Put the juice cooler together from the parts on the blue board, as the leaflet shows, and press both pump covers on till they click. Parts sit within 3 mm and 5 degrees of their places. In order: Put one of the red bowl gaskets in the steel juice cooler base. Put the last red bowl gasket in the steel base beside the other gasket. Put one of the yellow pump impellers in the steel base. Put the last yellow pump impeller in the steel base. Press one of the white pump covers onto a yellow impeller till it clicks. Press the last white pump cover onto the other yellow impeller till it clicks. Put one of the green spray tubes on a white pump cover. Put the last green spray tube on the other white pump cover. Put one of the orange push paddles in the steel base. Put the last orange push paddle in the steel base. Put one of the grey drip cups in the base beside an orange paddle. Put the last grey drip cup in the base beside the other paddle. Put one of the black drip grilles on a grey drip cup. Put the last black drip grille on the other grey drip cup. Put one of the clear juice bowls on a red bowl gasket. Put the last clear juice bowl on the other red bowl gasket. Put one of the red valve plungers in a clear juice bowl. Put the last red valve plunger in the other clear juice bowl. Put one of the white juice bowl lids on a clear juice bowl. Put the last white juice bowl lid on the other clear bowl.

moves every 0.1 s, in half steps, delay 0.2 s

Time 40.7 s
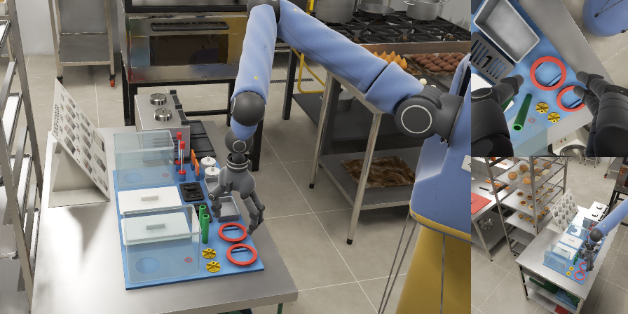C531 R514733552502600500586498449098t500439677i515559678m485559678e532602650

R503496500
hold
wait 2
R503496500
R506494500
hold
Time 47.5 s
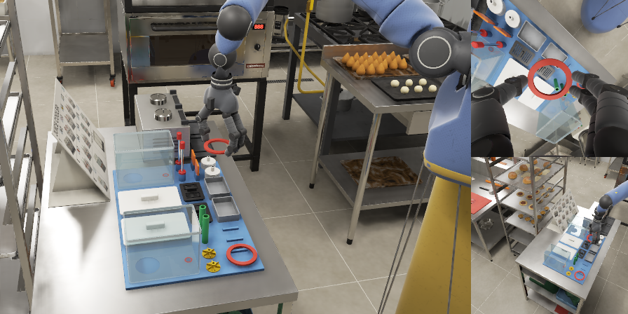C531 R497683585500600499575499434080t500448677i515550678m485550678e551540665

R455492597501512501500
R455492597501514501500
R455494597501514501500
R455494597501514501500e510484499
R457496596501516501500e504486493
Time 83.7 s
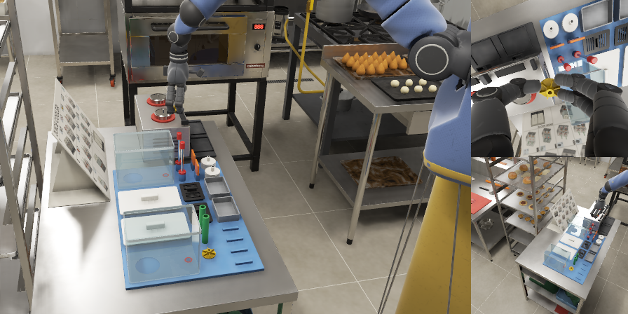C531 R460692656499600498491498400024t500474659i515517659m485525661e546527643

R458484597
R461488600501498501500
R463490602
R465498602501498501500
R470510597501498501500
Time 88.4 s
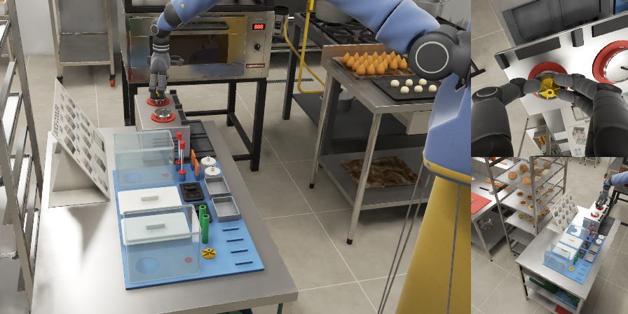C531 R441705704498600497492496400026t500474659i515517660m485526660e537558659

Rt500495500i500510500m500503500
Rm500500499
Rt500499500
Rm500499500
R503496500t500501500
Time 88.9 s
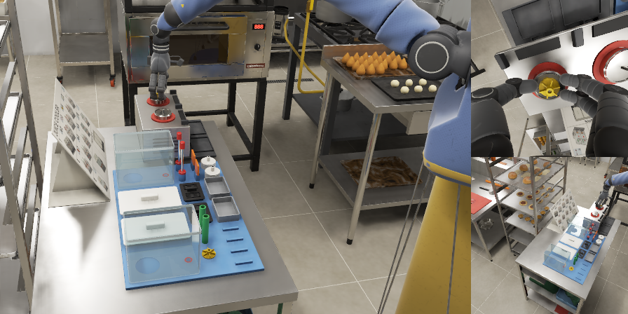C531 R441705704498600497492496400038t500468658i515528660m485529660e537558659

R503482500
R503460500t500502500
R509442489t500501500
R517436472
R529446446
R539464420500500500500
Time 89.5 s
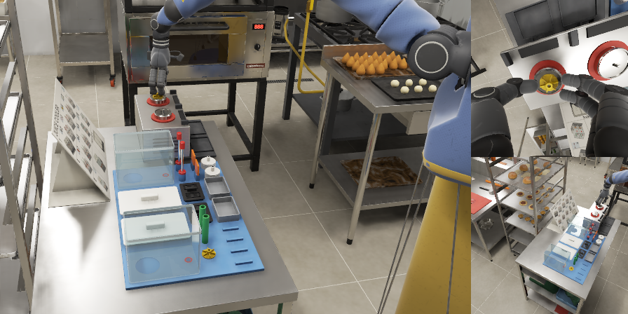C531 R442697702498600497492497400036t500470658i515528660m485529660e540549657

R547480406501498501500
R552490401e510458470
R554496401e509466472
R554500404e509472477
R557500407e509474480
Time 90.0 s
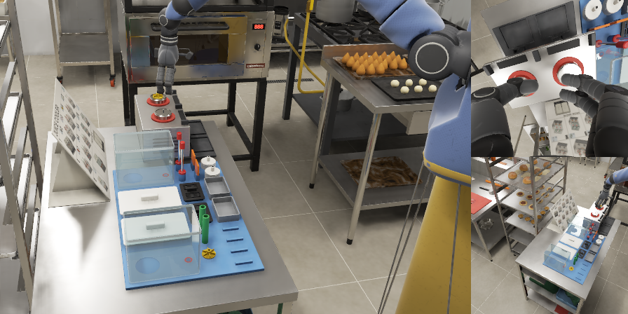C531 R453690679497600498493498400036t500470658i515528660m485529660e547532649

R560500407e509476480
R561500406500498500500e509478483
R563500407e507480484
R563500410e507482484
R563502410e507486484
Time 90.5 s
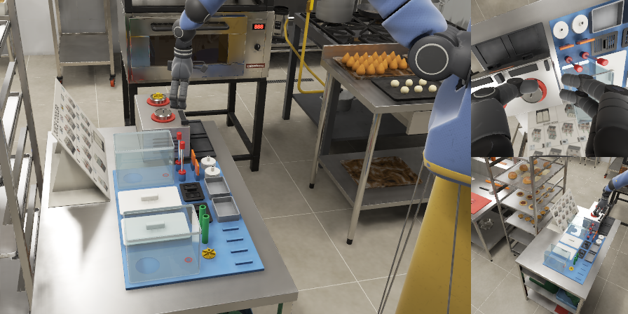C531 R467691653496600499494499400036t500470658i515528660m485529660e552521643

R564502409e504488484
R563500410e502488484
R564502409499500501500e499492484
R564506409e494496483
R560506410e490502482
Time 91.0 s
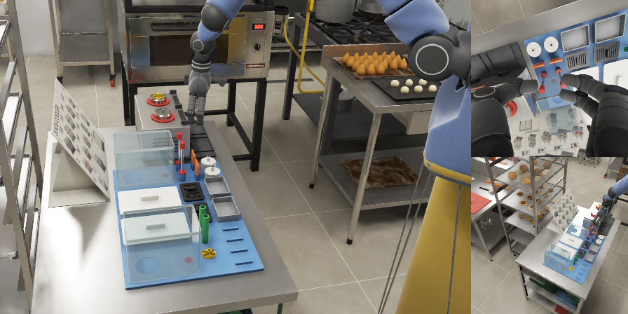C531 R484692628496600499493499400036t500470658i515528660m485529660e555514637

R557508407500498500500e486506480
R554512404e480512477
R553514403e475516474
R547518403e468522473
R545522400e461528469
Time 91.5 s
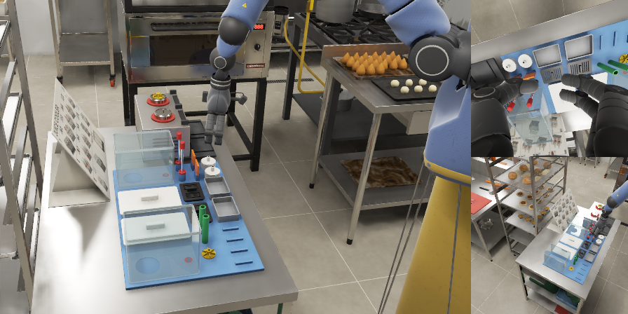C531 R498696602495600499494499400036t500470658i515528660m485529660e553514630

R536526400e454536464
R528530400e448544459
R519538400500498500500e442552453
R511542400e442558447
R504546401e442562442
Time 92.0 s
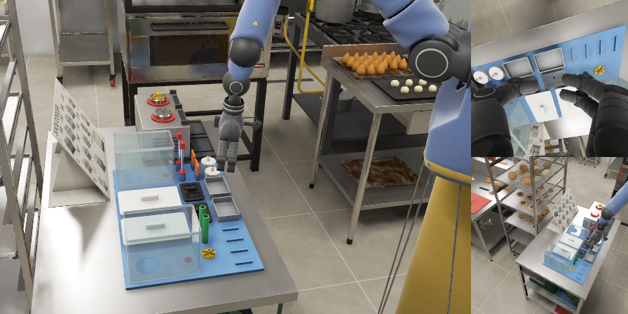C531 R507704575495600500494500400036t500470658i515528660m485529660e541522618

R498548407499500501500e445564439
R494552408e442576453
R489552415499498501500e448578456
R484552421e455570440
R481554423e458576443
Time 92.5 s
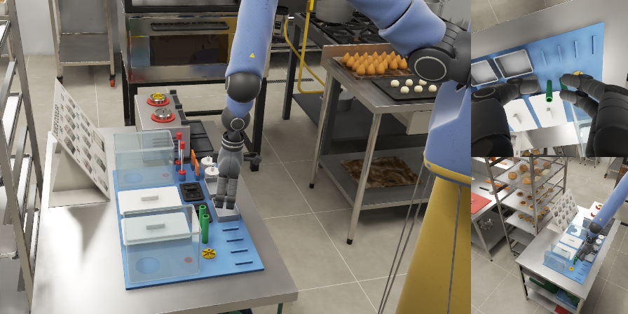C531 R506718548495600501495500400036t500470658i515528660m485529660e527539601

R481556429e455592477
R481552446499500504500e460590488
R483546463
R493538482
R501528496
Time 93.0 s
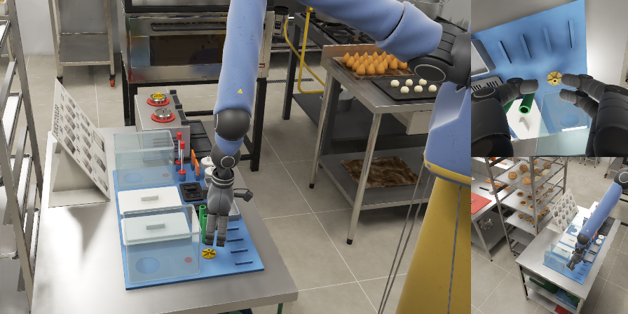C531 R499734530494600501496501400036t500470658i515528660m485529660e517558591

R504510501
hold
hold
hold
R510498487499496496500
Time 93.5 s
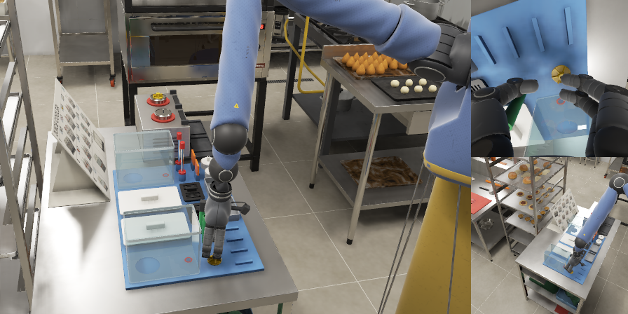C531 R499739529493600500496500400036t500470658i515528660m485529660e516561589

R517500475499494493500
R520498472499494493500
R517498477499494493500
R513496487
hold
